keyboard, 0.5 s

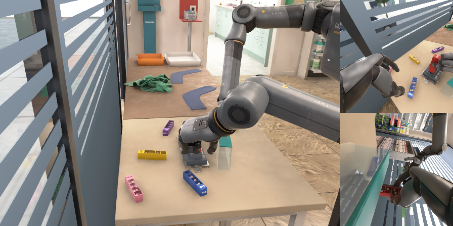R 96 427 824, -90 42 -15, 4 -26 -97, 8, tips 17 28 123, 25 59 124, 6 45 63, -14 43 56. L 76 378 636, 12 91 41, 96 0 -28, 28, tips 17 -15 124, 26 -77 125, 6 -44 75, -13 -40 67. Base. Camera 552, 0 40 92, 100 -1 0

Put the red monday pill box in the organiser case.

R> a1 f5 x8 L> x1
